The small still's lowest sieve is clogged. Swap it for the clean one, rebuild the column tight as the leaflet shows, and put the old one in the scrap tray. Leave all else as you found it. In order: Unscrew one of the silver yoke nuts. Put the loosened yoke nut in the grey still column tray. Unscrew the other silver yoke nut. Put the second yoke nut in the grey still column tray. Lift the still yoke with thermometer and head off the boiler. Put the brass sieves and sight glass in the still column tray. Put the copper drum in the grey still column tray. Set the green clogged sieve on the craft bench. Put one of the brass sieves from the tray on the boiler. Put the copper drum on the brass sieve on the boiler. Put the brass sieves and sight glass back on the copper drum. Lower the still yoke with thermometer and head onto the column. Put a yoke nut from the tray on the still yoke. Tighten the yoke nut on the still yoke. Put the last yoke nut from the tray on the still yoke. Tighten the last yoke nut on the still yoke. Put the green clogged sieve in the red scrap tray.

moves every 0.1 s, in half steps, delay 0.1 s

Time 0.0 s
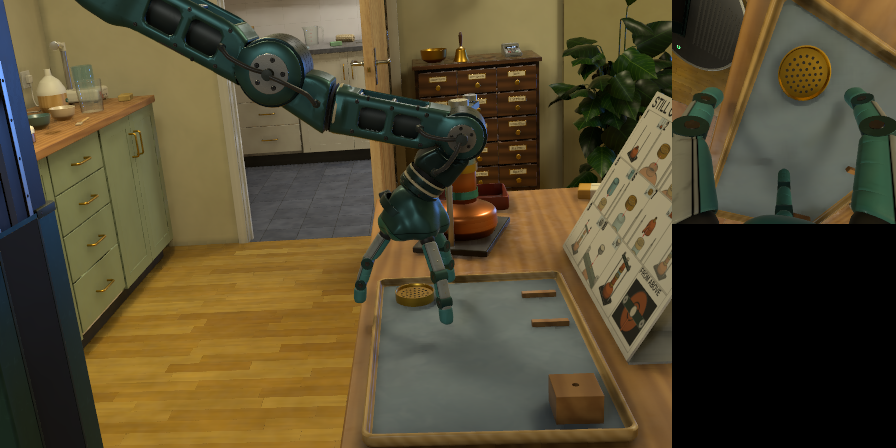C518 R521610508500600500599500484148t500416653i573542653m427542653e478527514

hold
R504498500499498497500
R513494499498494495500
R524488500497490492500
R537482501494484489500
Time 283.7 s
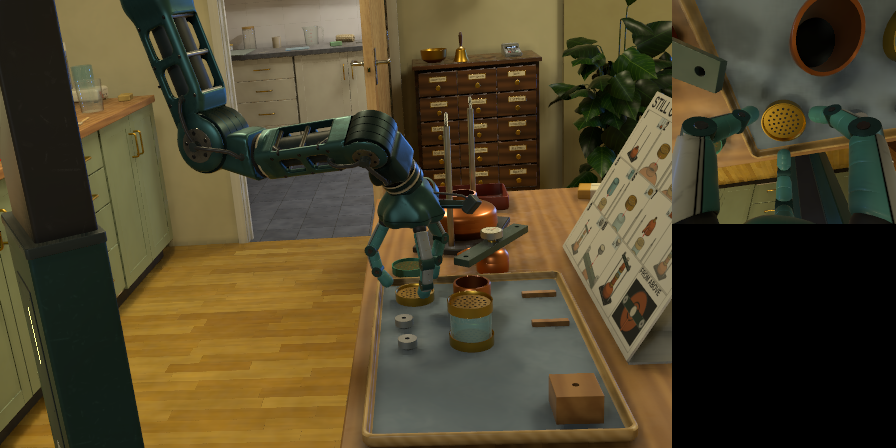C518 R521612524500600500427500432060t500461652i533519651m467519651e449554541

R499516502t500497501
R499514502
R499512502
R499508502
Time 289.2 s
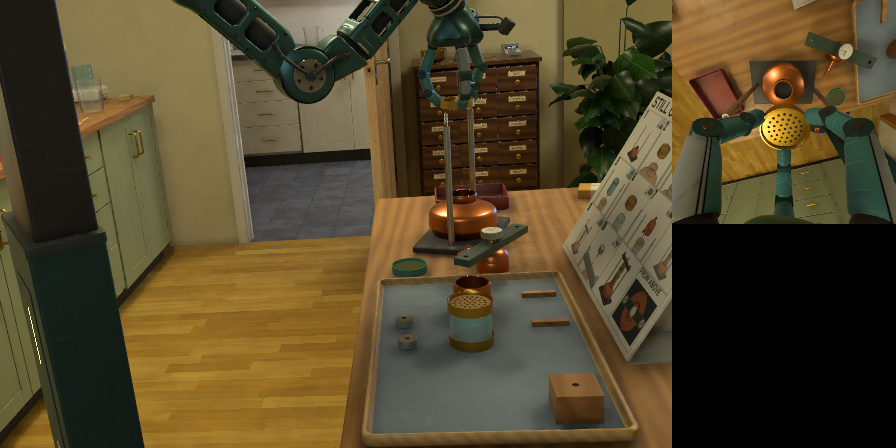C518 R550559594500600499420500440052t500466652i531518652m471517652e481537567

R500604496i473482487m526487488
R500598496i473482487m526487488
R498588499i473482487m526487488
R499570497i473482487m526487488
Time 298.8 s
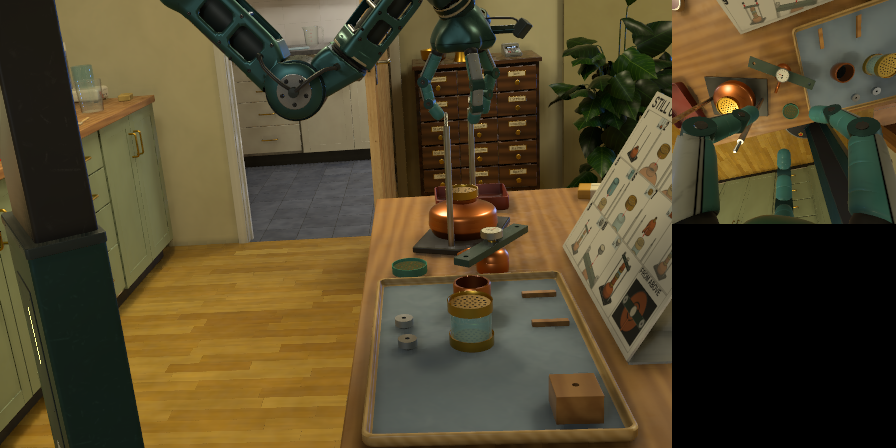C518 R546556548500600500424501435068t500458652i536521653m464521653e480539543

R488570420500486500500
R487566422500486500500
R487568422500486500500
R486570424498484499500
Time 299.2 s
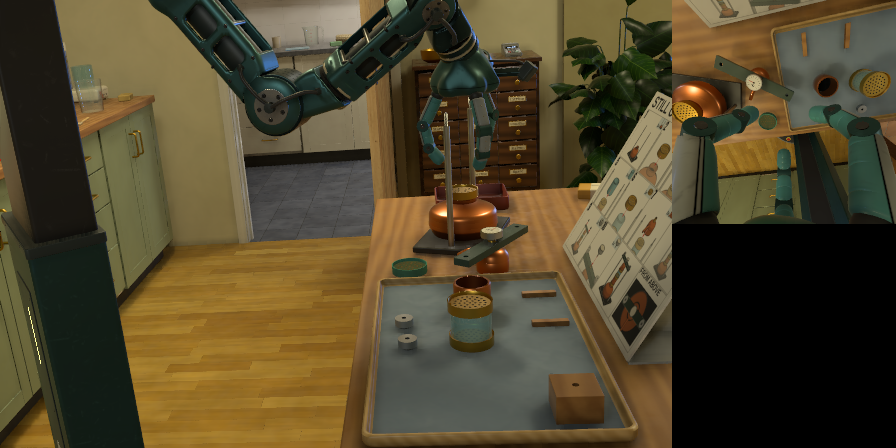C518 R543570532500600501431501428068t500458652i536521653m464521653e474542536

R488572424498484499500
R492572426500486500500
R495580434500486500500
R493588447498486499500
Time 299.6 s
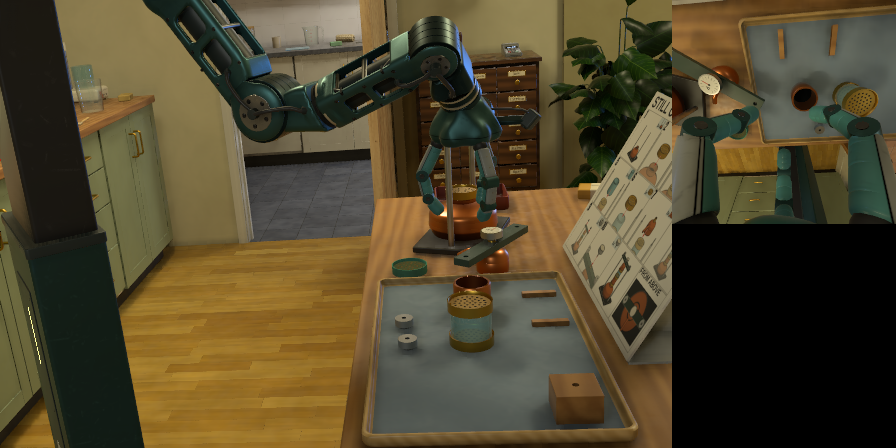C518 R541585516500600501439501421068t500458652i536521653m464521653e473541529

R493590466498488499500
R496586480498492499500
R499570493
R500554500
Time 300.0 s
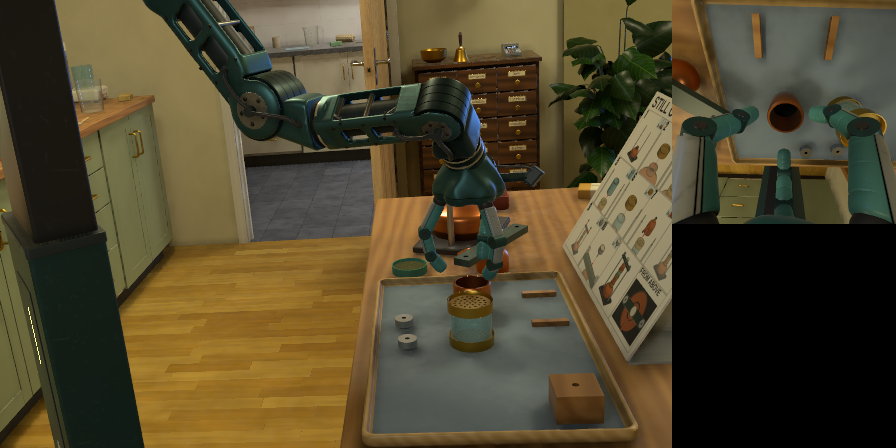C518 R540605509500600500445500416068t500458652i536521653m464521653e473540526

R501536503
R501524503
hold
hold
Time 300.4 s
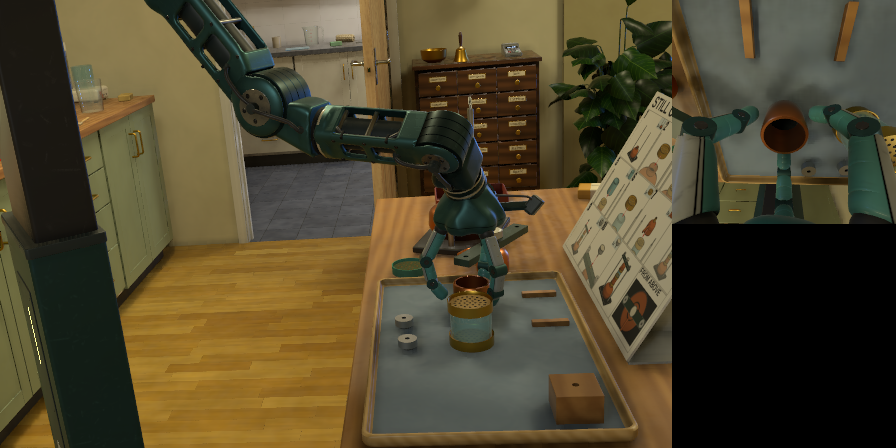C518 R540611510500600500445500416068t500458652i536521653m464521653e474539526

R500500500
hold
hold
Rt500502500i497499500m503498500
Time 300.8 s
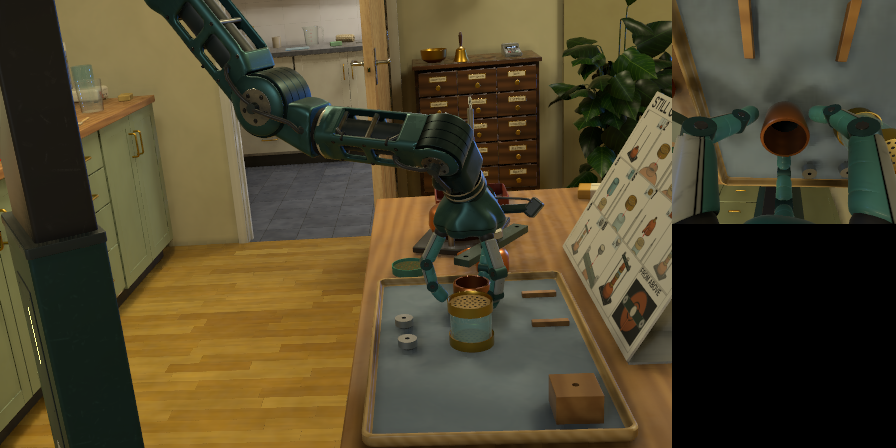C518 R540611510500600500445500416067t500458652i536521653m464521653e474539526

Rt500505500i496497500m505497500
hold
Rt500505500i495497500m505497500
Rt500504500i495497500m505497500
Rt500504500m505497500
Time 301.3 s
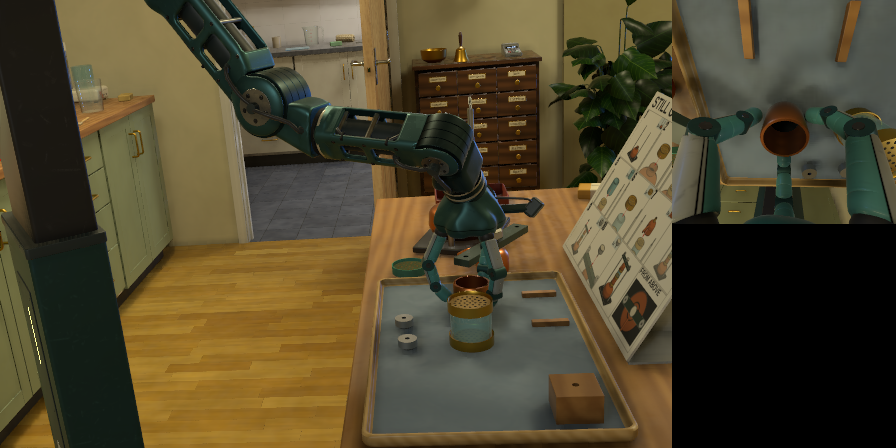C518 R540611510500600500445500416054t500464652i531518653m470517653e474539526

Rt500504500i495497500m505497500
Rt500504501i500500499m500500499
Rt500504499i494496498m506496498
Rt500513495i481489492m519489492
Rt500522490i470483485m530483484
Rt500525489i467481482m533481481
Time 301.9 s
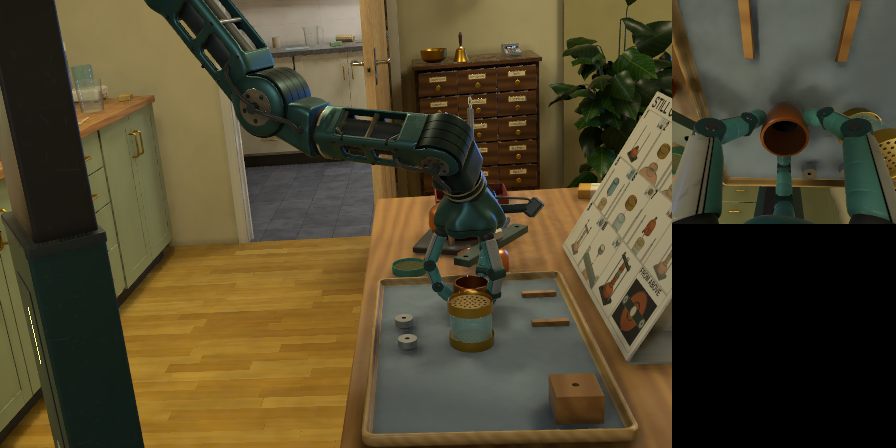C518 R540611510500600500445500416047t500468652i528516652m472516652e474539526

R500498500
hold
Ri469482483
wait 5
R500496500
hold
R500498500
hold
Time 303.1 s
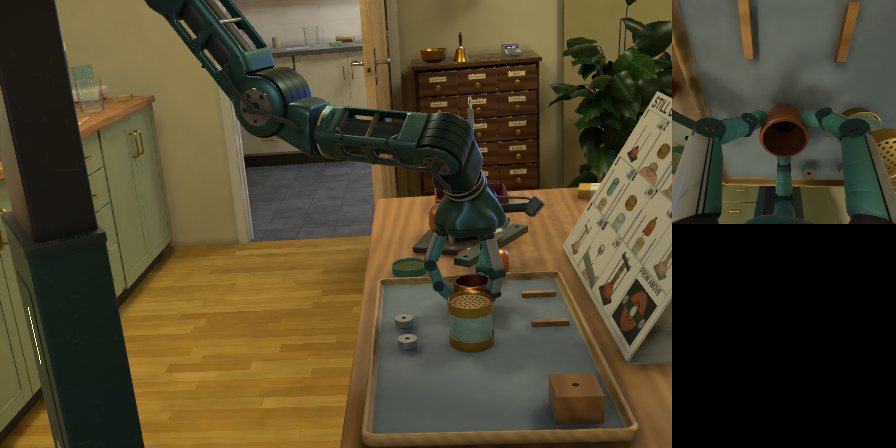C518 R540611510500600500445500416047t500469652i528516652m472516652e474539526

hold
R500494500
R500490500
R500482500
R498476499
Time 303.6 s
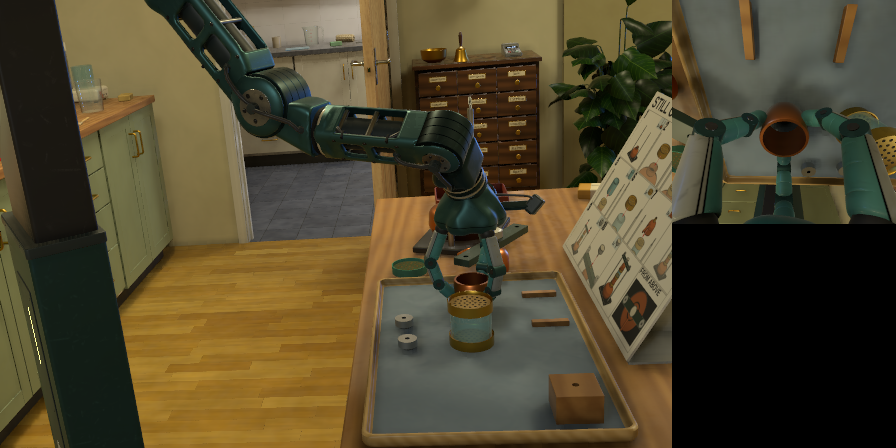C518 R540609509500600500445500416047t500469652i528516652m472516652e474539526

R499466502
R500460504500502500500
R499446508500504500500
R497430512502508501500
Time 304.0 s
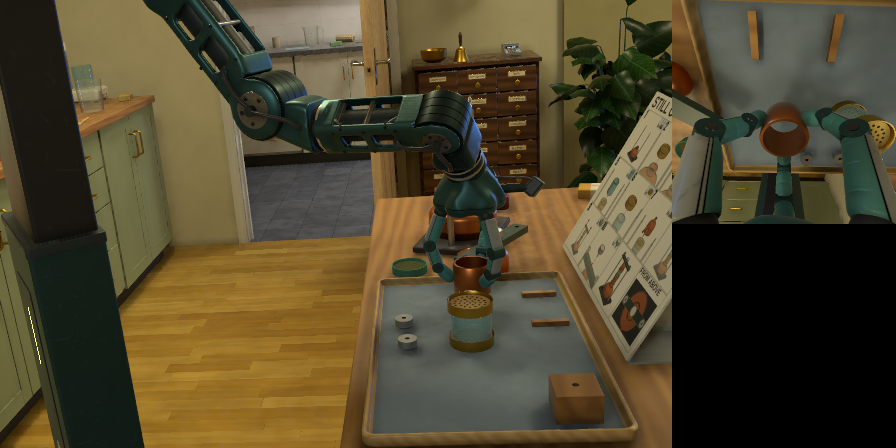C518 R540601510500600500444500417047t500469652i528516652m472516652e472541527

R502418525500510500500
R506414540500510500500
R509418559500512500500
R511422568502514501500
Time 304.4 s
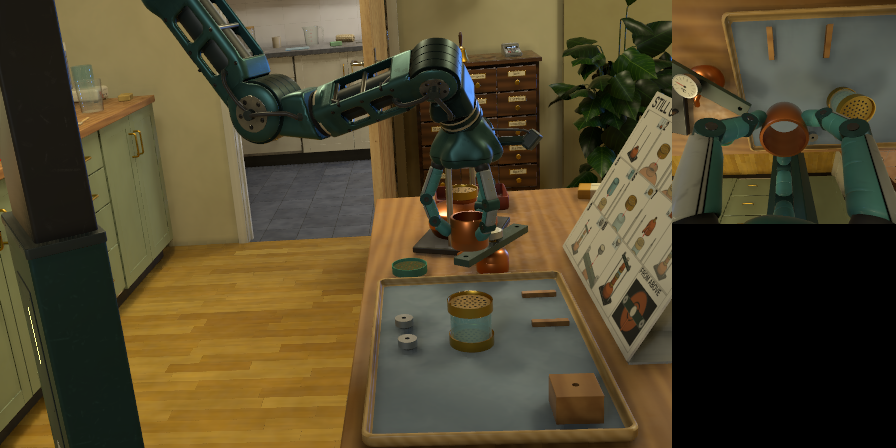C518 R542582520501600500437501423047t500469652i528516652m473516652e472542531

R512424576501514503500
R512422576499514502500
R512422576500514500500i468483483m532482482
R512424576500514500500i468483483
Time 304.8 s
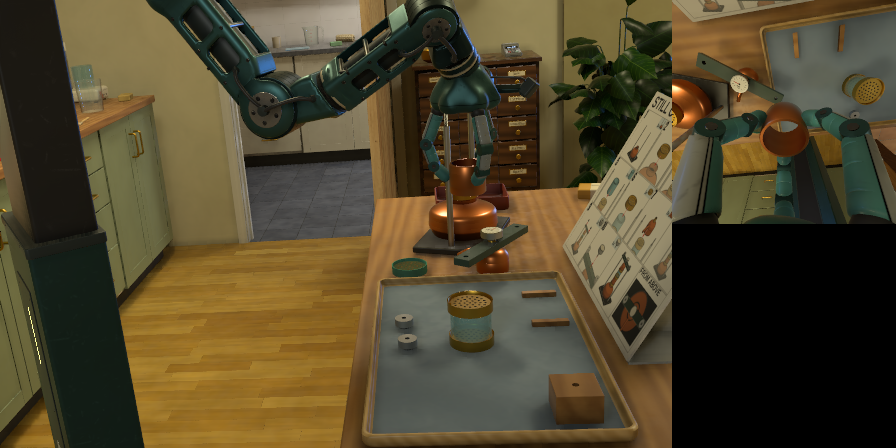C518 R544568534500600500430500429047t500469652i528516652m473516652e476541538

R510428575502512501500i468483483
R509428572500512500500i468483483
R509432572500514500500i468483483
R510434575500514500500i468483483
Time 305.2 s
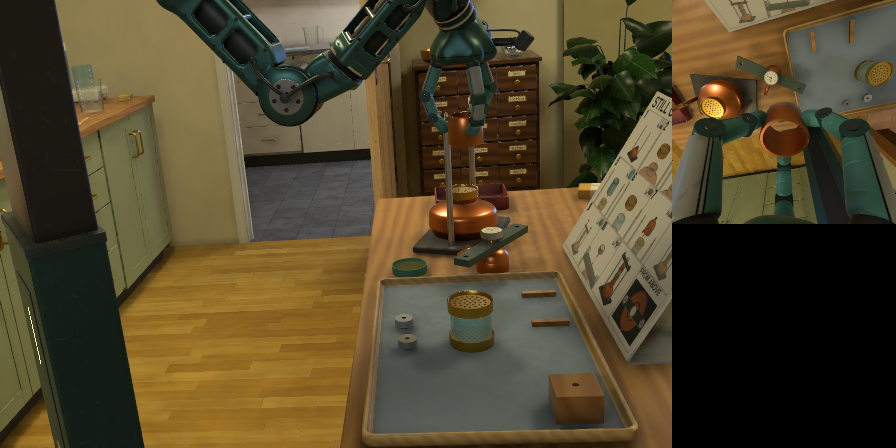C518 R546553549500600500423500436047t500469652i528516652m473516652e482538544

R510446581500510500500t500525489i468483483
R509458587500506500500i468484483
R507474595i468484483
R508486600i468484483
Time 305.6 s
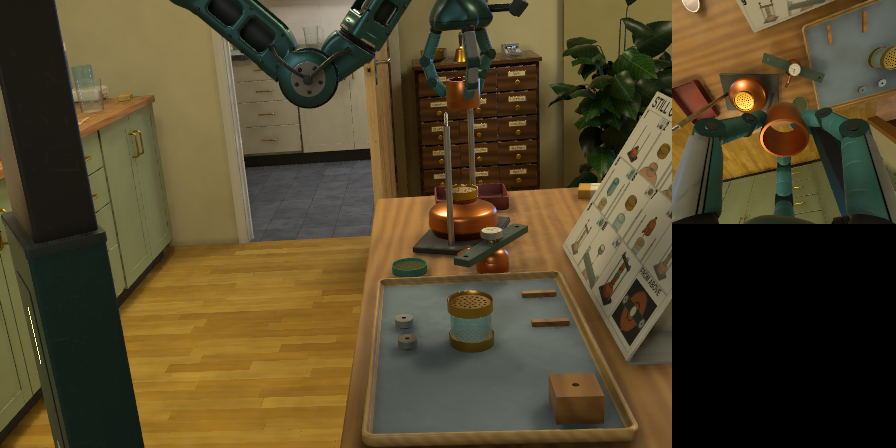C518 R548544567500600500420500440047t500469652i528516652m473516652e488533554

R504496603i468484483
R503502600i468484483
R504516588i468484483
R505534568501502498500i468484483
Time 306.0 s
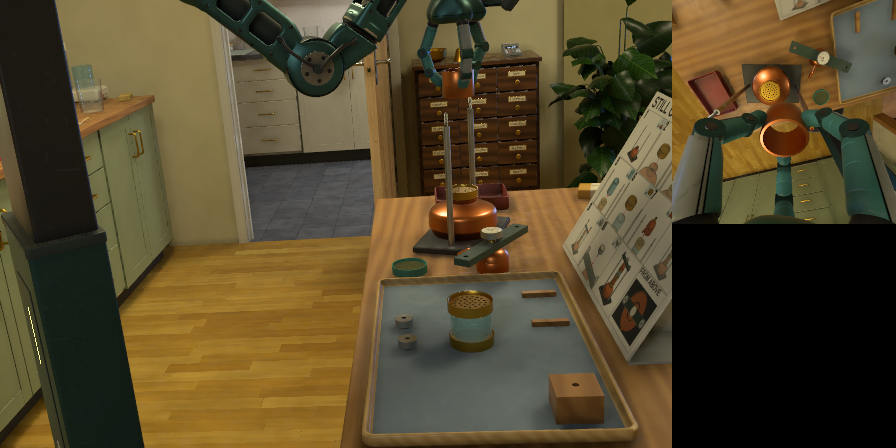C518 R549545587500600499420499440047t500469652i528516652m473516652e488531566

R503562541i468484483
R503584519i468484483
R501596503i468484483
R502600496i468484483
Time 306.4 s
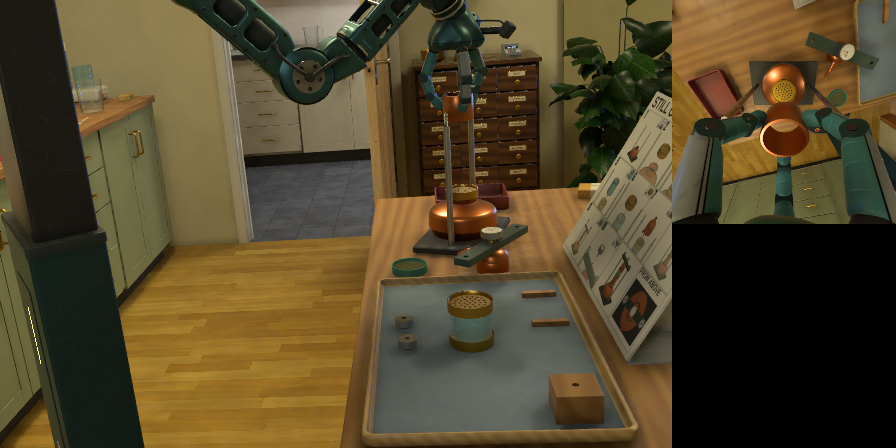C518 R550561593500600500420500441047t500469652i528516652m473516652e481537567

R500598496i468484483
R498590499i468484483
R499572502i468484483
R499554502i468484483
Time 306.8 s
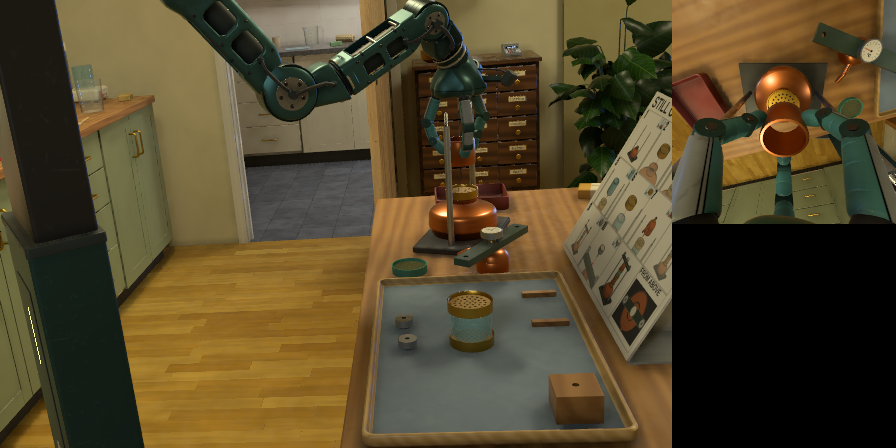C518 R550580593500600500420500440047t500469652i528516652m473516652e475542565

R500536500i468484483
R500524500i468484483
R500512500i468484483
Ri468484483
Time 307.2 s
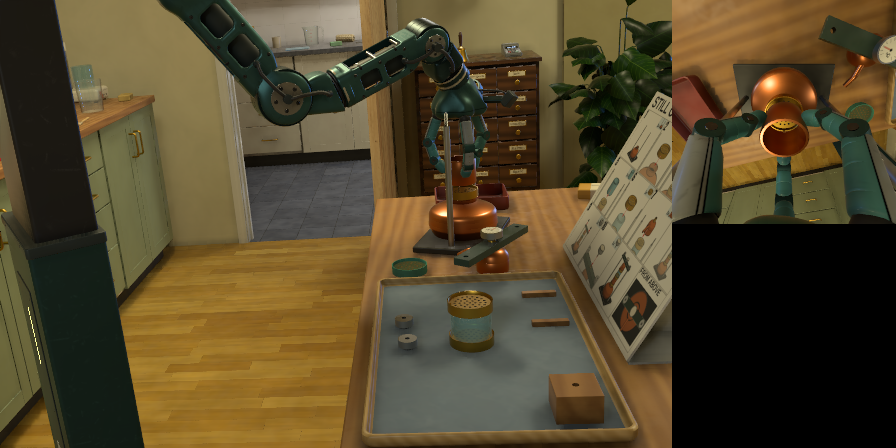C518 R550586593500600500420500441047t500469652i528516652m473516652e474543565

R500498500i468484483
Ri468484483
Ri468484483
Ri468484483
Ri468484483
Ri468484483
Ri468485483m532482483
R500502500i468485483
R500506500i468485483
R500508500i468485484
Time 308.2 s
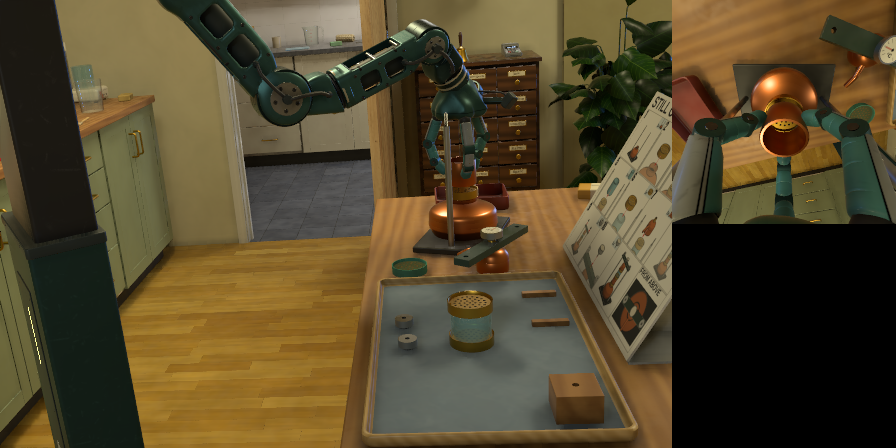C518 R550586593500600500420500440047t500469652i528516652m473516652e474543565

R499506502i468485484
R497506501i468485483
R497506501i468485483
R498506499i468485483
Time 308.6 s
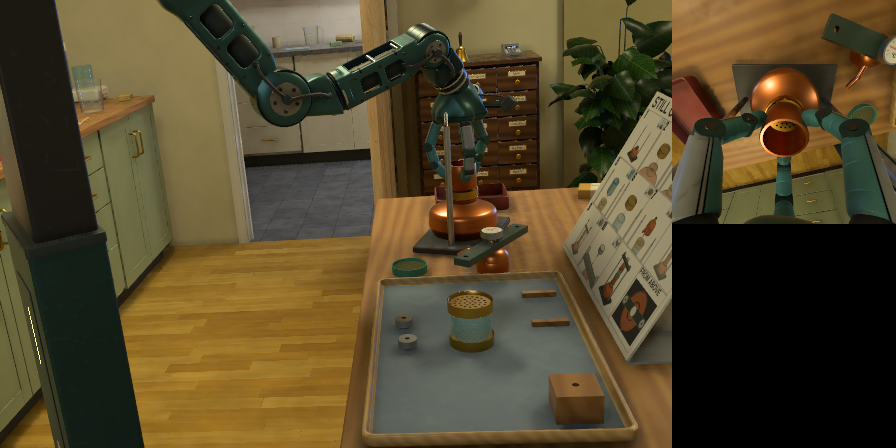C518 R550588593500600500420500441047t500469652i528516652m473516652e473543565

R500504500i468485484
R500504500i468485484
R500504500i468485484
R498504499i468485483
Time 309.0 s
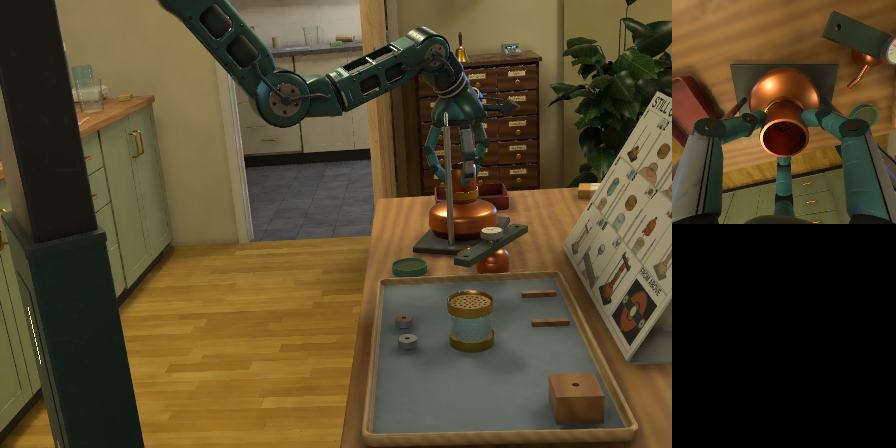C518 R550589593500600500420500441047t500469652i528516652m473516652e473543565

R498504499i468485483
R498504499i468485484
R498506499i468485484
Ri468485484
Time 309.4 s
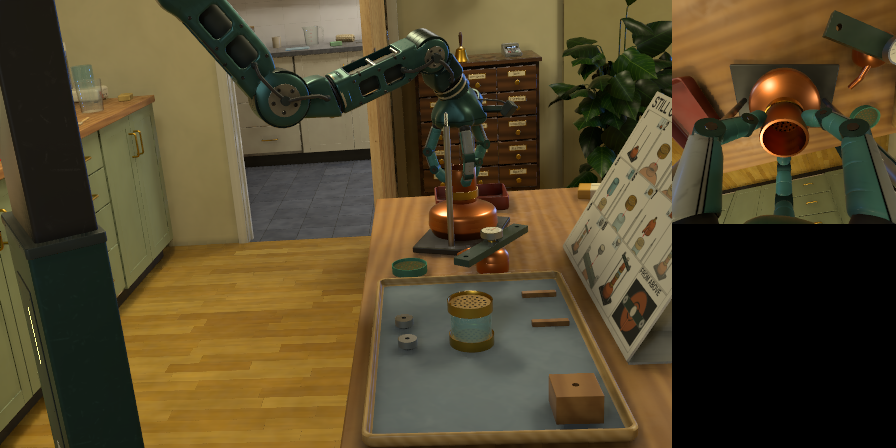C518 R550590593501600500420501441047t500469652i528516652m473516652e473543565

R499506502i468485484
Ri468485484
Ri467485484
Ri467485484
Ri467485484
Rt500519492i475489489m525486489
R498504499t500507498i491496497m509495497
R498500499t500499500i500500501m500500501
Rt500499500i501500500m499501500
Rt500499500i501501500m499501500
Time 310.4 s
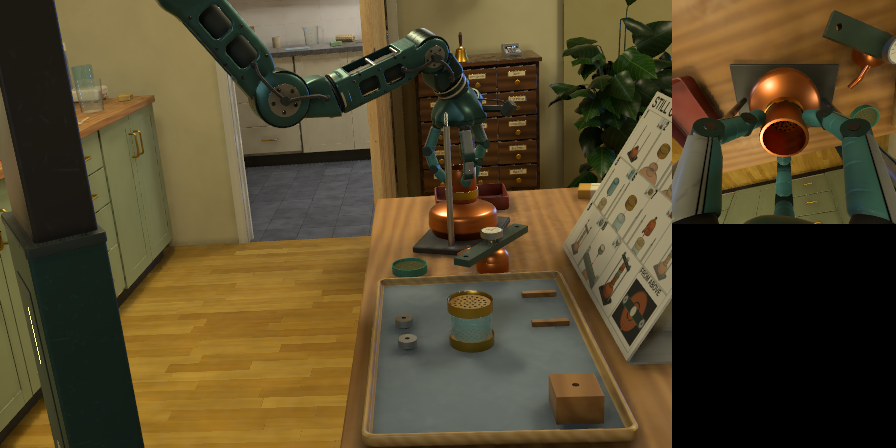C518 R550589593500600500420500440051t500466652i529517653m471517653e473543565

Rt500499499i501501499m498501499
R498498499t500495500i505503500m495503500
R500496500t500491500i507504500m493504500
R500490500t500491500
R502480501t500496500
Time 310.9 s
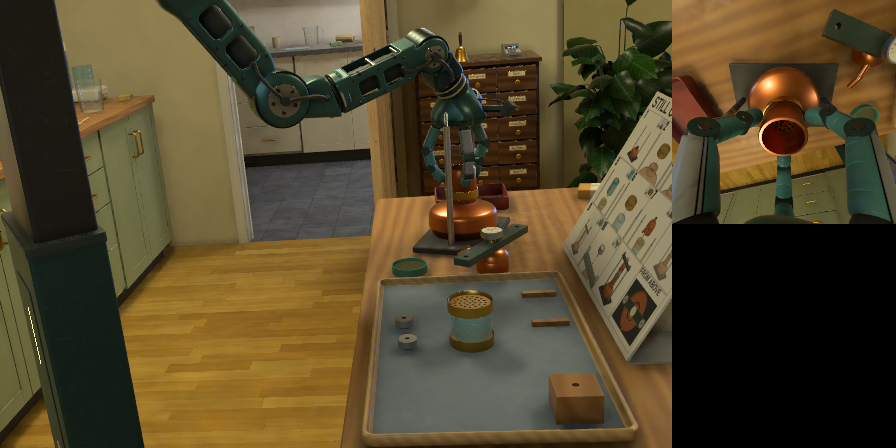C518 R550589593500600500420500440063t500459652i534520652m466520652e473543565

R502470501
R501464498t500501501
R501462498
R501466498
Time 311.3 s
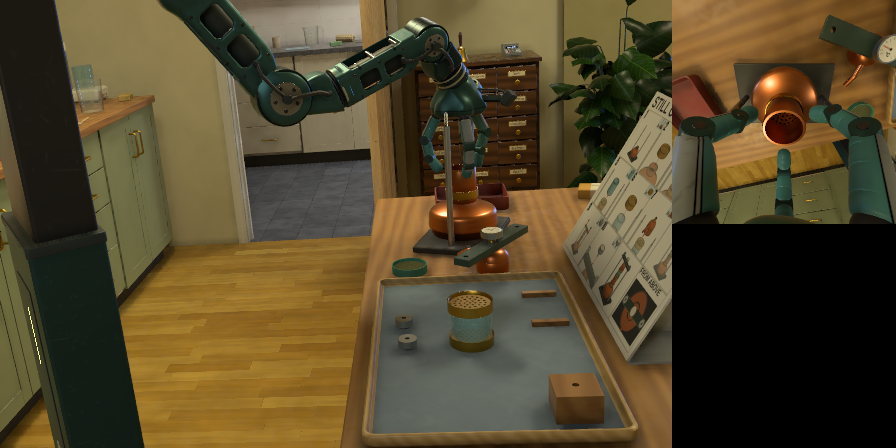C518 R550583593501600500420500441068t500457652i537521652m464521652e475542565

R500474500
R500484500
hold
R499498502
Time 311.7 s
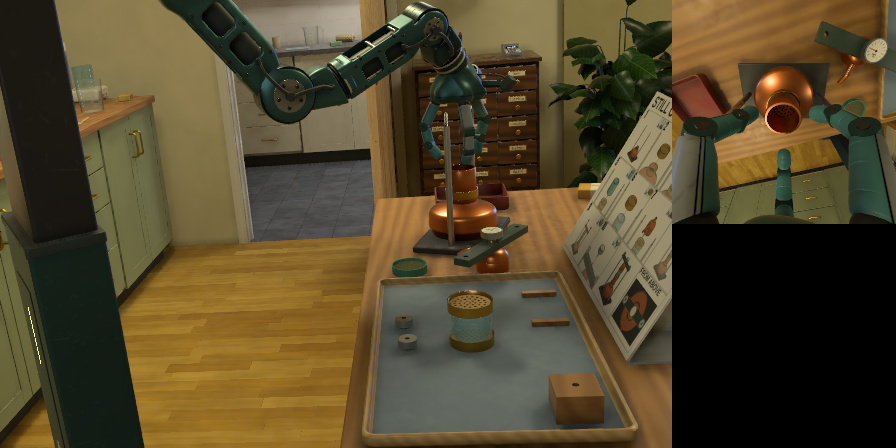C518 R550578593501600500420500441068t500457653i537521652m464521652e476542565

hold
hold
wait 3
R500502500
hold
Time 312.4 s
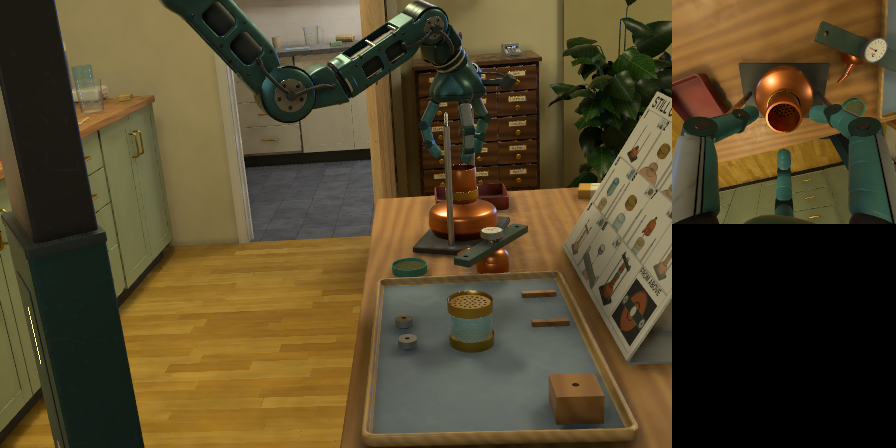C518 R550578593500600500420500441068t500457653i537521652m464521652e476541565

hold
hold
R500486500t500496500i503502500m496502500
R500468500
R500448500
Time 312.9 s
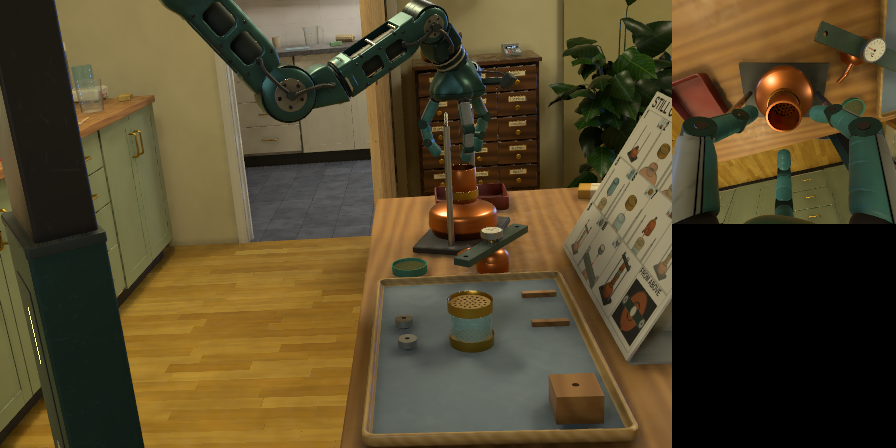C518 R550575593500600500420500441073t500455653i539522652m461522652e476541565

R500432500
R502414501
R501406498
R498414484
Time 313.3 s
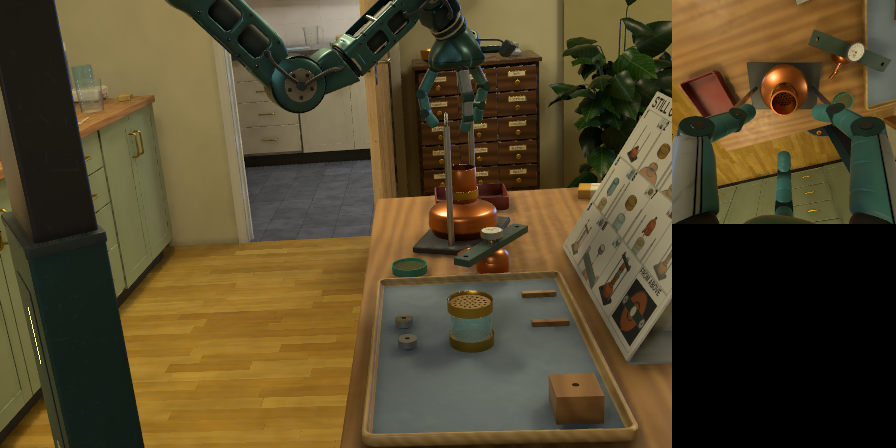C518 R550556593501600500420501440076t500454653i539523652m460523652e482536567

R498430466
R498454442499502502500
R497476420499504502500
R494492405502506501500
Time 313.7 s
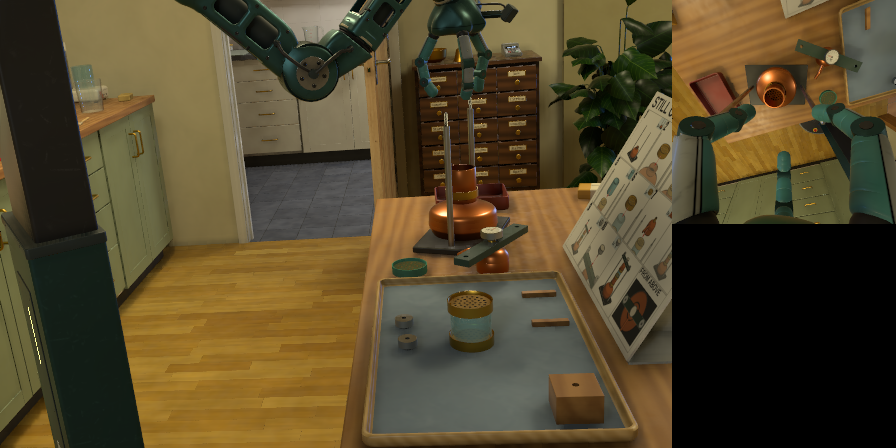C518 R549548582501600500419500442076t500454653i539523652m460523652e486534563

R492498400502506501500
R490502397499506502500
R489508398497506501500
R487518402500506500500
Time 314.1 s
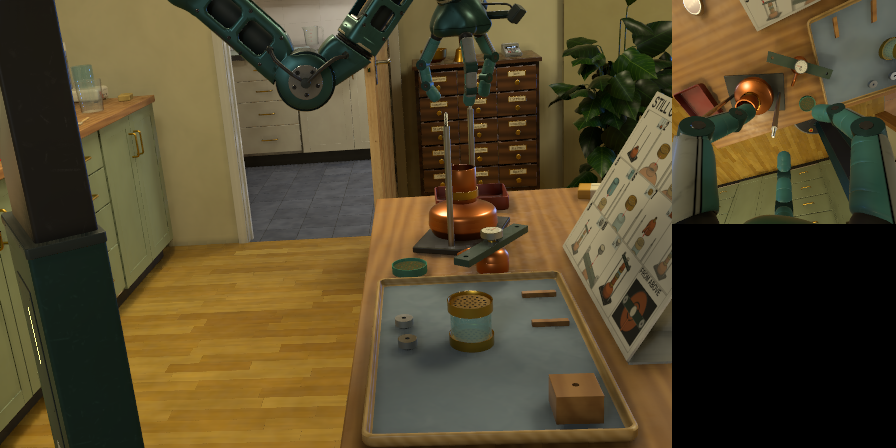C518 R547548561500600500416500445076t500454653i540523652m460523652e485536551

R488528405500506500500
R486538404499506502500
R485544406499506502500
R485546408500506500500
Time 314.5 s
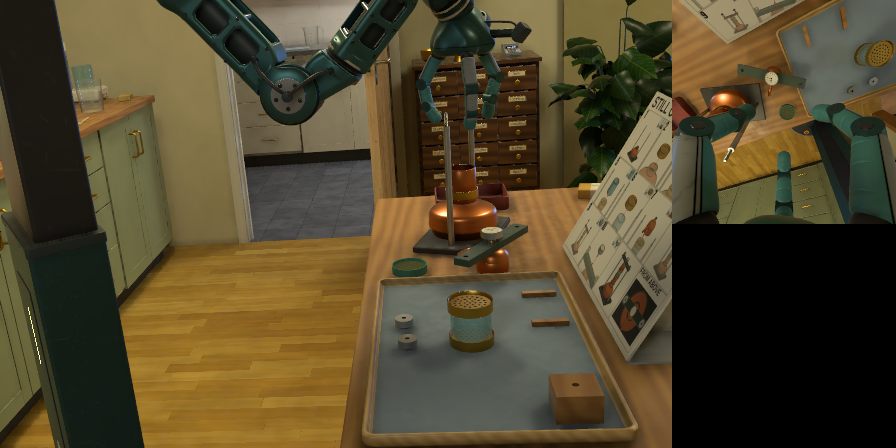C518 R544557539500600501414500449076t500454653i540523652m460523652e479540542

R483546407498506499500
R485546408498506499500
R486546408498506499500
R488544409500506500500
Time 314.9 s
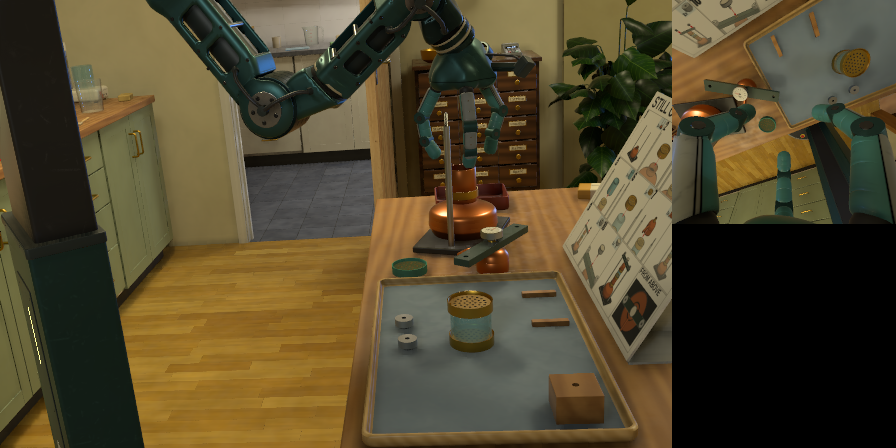C518 R541565522500600500412500452076t500454653i540523652m460523652e473542534

R489542407500506500500
R489542407500506500500
R486544408498506499500
R486546410498506499500
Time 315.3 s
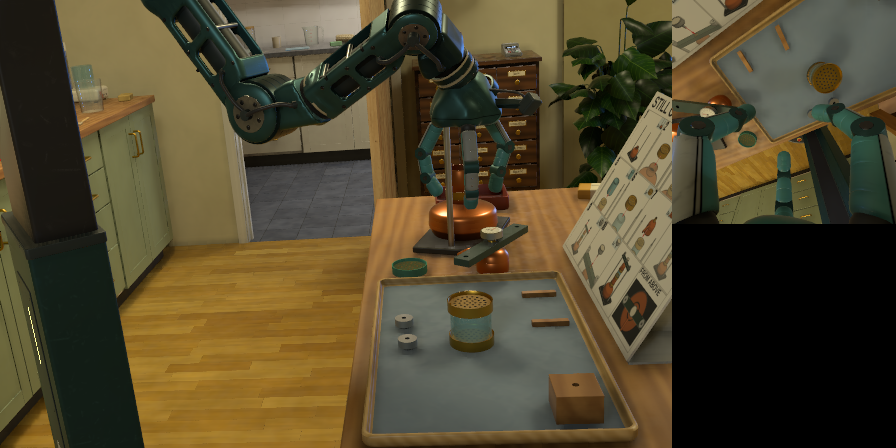C518 R539575503500600501410500456076t500454653i540523652m460523652e471541526

R488550415498506499500
R488562429498506499500
R488574444498506499500
R490588463
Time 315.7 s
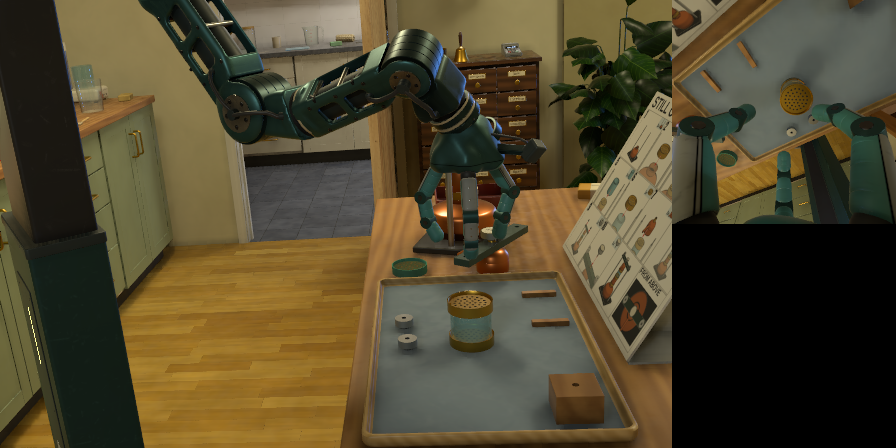C518 R536587487500600500408500460076t500454653i540523652m460523652e469540520

R495594476500502500500
R496594489
R497586497
R497568501
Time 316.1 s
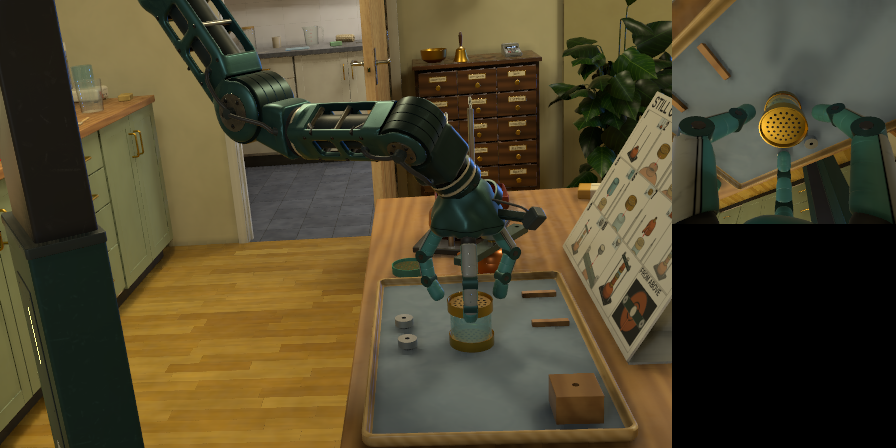C518 R535607484500600501408500461076t500454653i540523652m460523652e469539518

R499550502
R501534503
R501522503
hold
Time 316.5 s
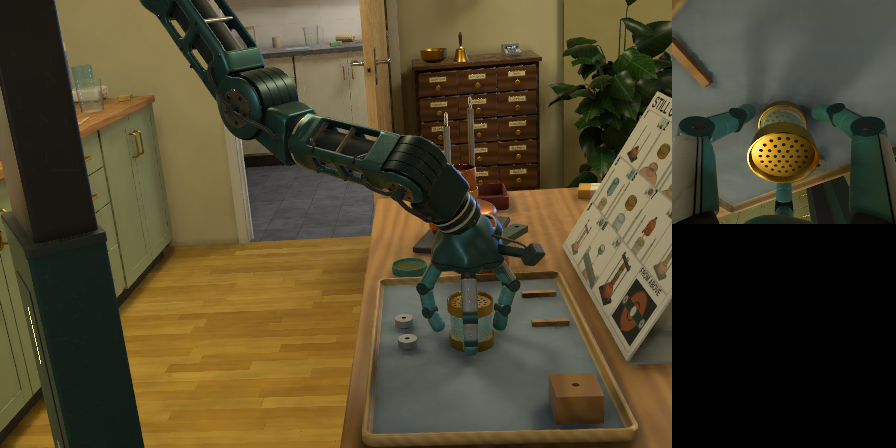C518 R535615484500600500408500461076t500454653i540523652m460523652e470538517

R500502500
R500500500
hold
Rt500503500i498499500m502499500
Rt500505500i496498500m504498500
Rt500505500
Rt500505500i496498500m504498500
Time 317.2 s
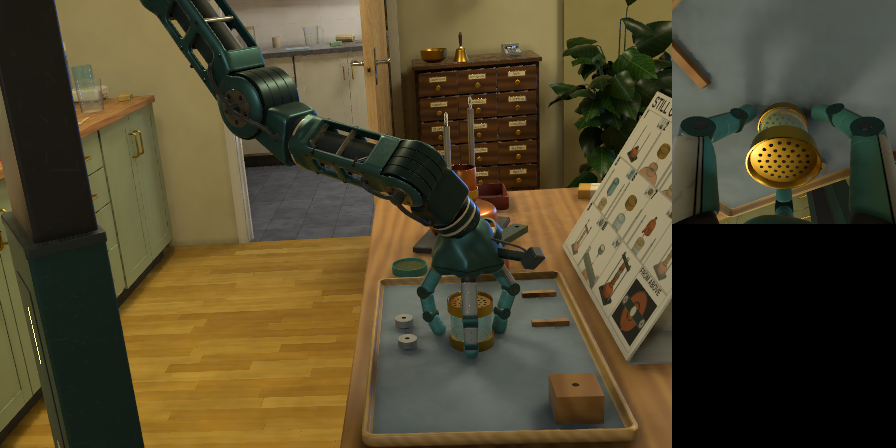C518 R535615484500600500408500461070t500457653i537522652m462522652e470538517

Rt500506500i496498500m504498500
Rt500506500i496498500m504498500
Rt500506500i496498500m504498500
Rt500500499i496498500m504498500
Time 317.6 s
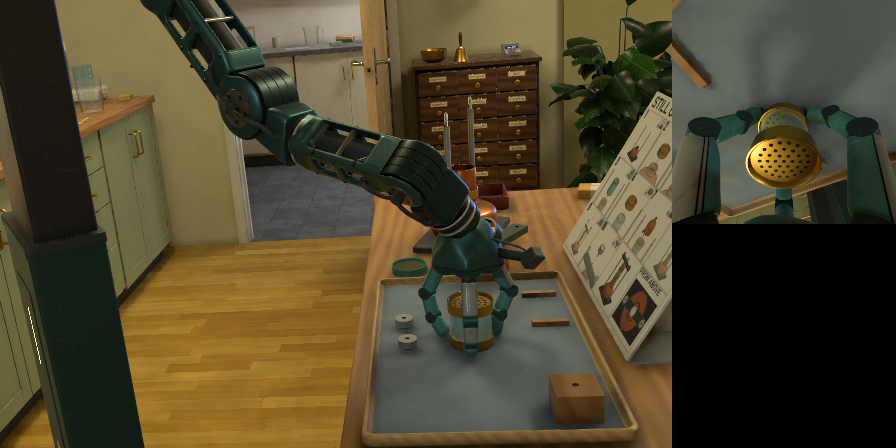C518 R535615484500600500408500461060t500463653i533519652m466520652e470538517

Ri500500501m504498500
Rm504498500
Ri499500500m501500500
Rt500508499i489494497m509495497
Rt500516496i480488493m518489493
